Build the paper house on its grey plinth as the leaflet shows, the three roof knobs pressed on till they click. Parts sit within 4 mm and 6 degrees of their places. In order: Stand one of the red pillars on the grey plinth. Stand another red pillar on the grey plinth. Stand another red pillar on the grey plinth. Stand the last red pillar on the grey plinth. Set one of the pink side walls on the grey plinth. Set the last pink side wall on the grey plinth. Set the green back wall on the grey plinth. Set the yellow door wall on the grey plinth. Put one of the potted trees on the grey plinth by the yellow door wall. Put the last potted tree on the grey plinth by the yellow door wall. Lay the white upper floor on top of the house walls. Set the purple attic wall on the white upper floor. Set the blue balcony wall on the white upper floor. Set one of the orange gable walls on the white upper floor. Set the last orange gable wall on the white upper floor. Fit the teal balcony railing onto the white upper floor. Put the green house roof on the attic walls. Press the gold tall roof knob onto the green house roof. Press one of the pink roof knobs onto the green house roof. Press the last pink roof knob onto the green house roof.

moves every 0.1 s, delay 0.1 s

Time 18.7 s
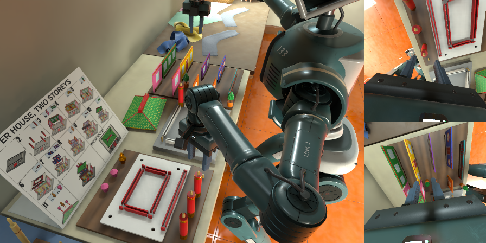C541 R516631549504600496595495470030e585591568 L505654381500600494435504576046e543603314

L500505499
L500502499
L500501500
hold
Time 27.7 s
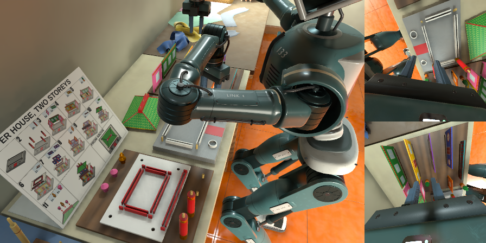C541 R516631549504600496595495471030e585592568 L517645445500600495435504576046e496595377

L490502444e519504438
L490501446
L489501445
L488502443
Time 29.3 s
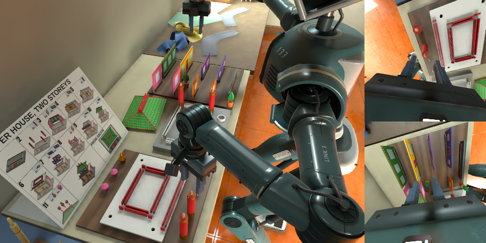C541 R516631549504600496595495470030e585592568 L501655363500600495435504576046e556604310

L499505500e500500499
Le500500499
L500501500
hold
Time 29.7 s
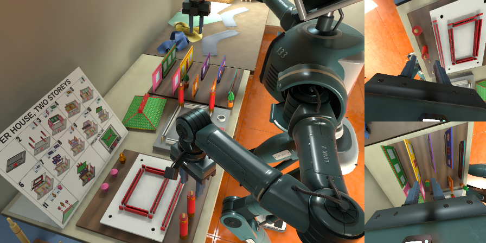C541 R516631549504600496595495471030e585592568 L500657363500600494435504576046e557604309

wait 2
L500505500
L499511500500500500491
L499518499
L500522499
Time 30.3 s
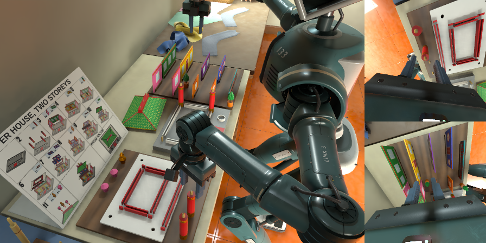C541 R516631549504600496595495471030e585592568 L500659363500600494435504576044e557604309

L501525499
L501525500
L500521500
L500515500
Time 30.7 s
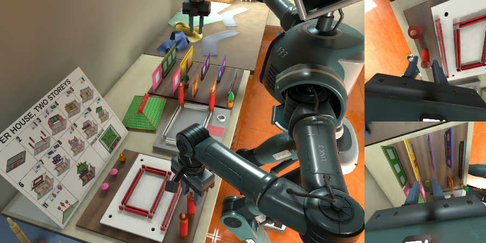C541 R516631549504600496595495470030e585592568 L500669363500600494435504576037e557604309

L500507500
hold
hold
L500500499500500500463
hold
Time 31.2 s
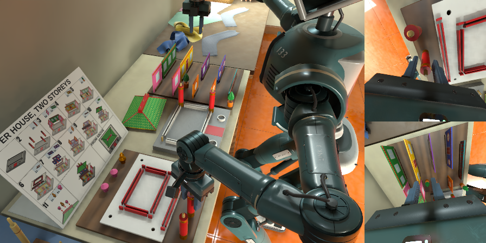C541 R516631549504600496595495470030e585592568 L500673363500600494435504576037e556604310

L500500500
hold
hold
hold
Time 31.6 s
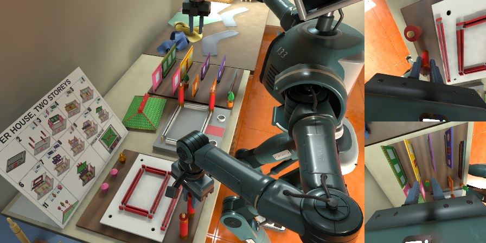C541 R516631549504600496595495470030e585592568 L500673363500600494435504576021e556604310

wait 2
L500494500
L500486501
L498475505
L495469510
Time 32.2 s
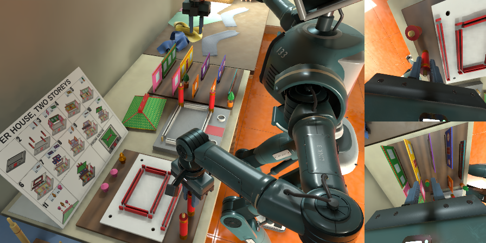C541 R516631549504600496595495471030e585592568 L500671363500600494435504576021e556604310

L491472524
L488480538
L484488547
Re500500500 L482492549e446499525
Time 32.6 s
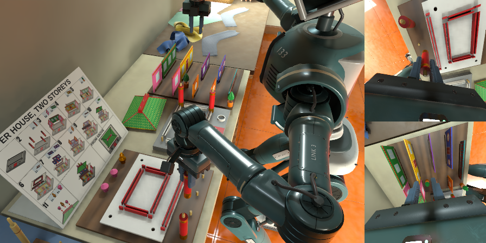C541 R516631549504600496595495471030e585592568 L497659373500600494435504576021e546605312

L482494551
L482494552
L483493553
L484492553
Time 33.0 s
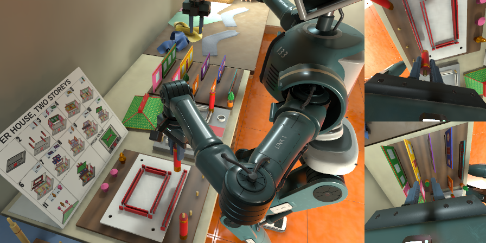C541 R516631549504600496595495471030e585592568 L489656394500600494435505576021e523604325

L484493552
L483496550
L484500549e473497543
L485505549e477498543
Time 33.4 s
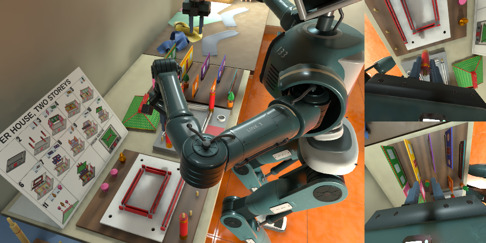C541 R516631549504600496595495470030e585592568 L482654416500600494435505576021e507604344

L485510544e482500540
L487515536e487505533
L492516521
L497516508
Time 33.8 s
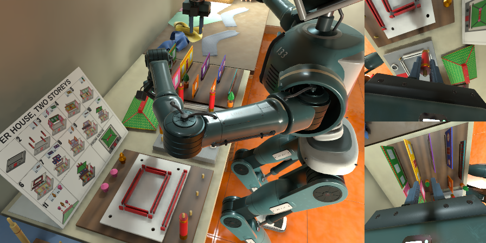C541 R516632549504600496595495470030e585592568 L477658434500600494435505576021e498604362

L499513501
L500508500
L500505500
L501503500
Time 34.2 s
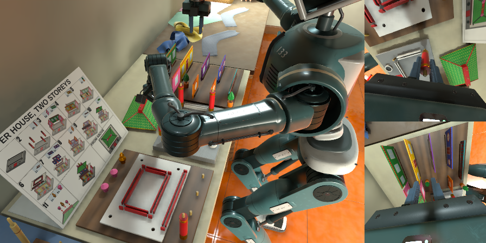C541 R516631549504600496595495471030e585592568 L476663437500600494435504576021e498606364

hold
hold
hold
L500502500
L501504500
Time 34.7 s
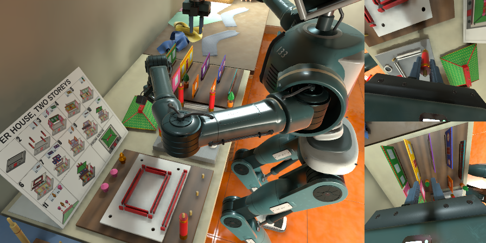C541 R516631549504600496595495470030e585592568 L476663437500600494435504576021e498607364

L501506500
L500506499
L500507499
L500507500
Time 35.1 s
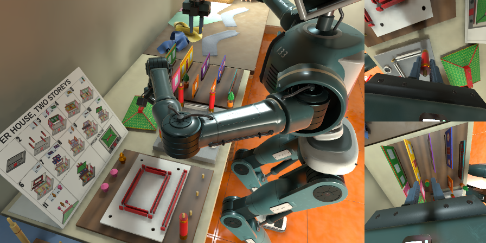C541 R516631549504600496595495470030e585592568 L476666437500600494435504576021e498608363

hold
hold
hold
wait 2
R499494499 L500505501
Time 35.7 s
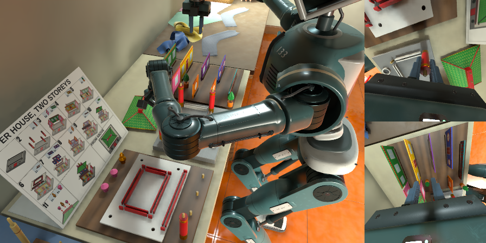C541 R516631549504600496595495471030e585592568 L476667437500600494435504576021e498608363

R498489497 L501508501
R493489490 L501509501501500499500
R487496481 L501508501
R480507473 L501506501
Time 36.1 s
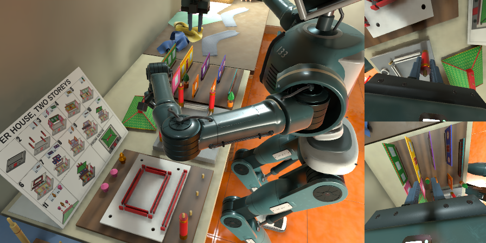C541 R514628546504600496595495470030e583590567 L476670437500600494435504576021e498609364

R476519468 L501504500500500500516
R476528465
R478532464500500501500 L501501500
R479534466 L500493500501500499500
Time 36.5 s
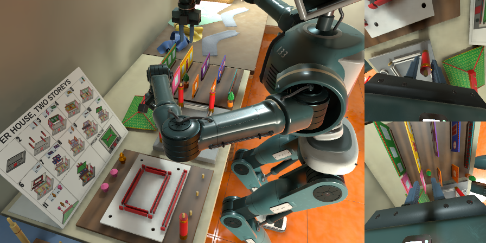C541 R505636532505600496595494470030e572591563 L476671437500600494435504576035e498610364

R480534469 L500485499
R483535476e478509487 L500472499
R487534483 L501461500500500500509
R492527491 L502458497
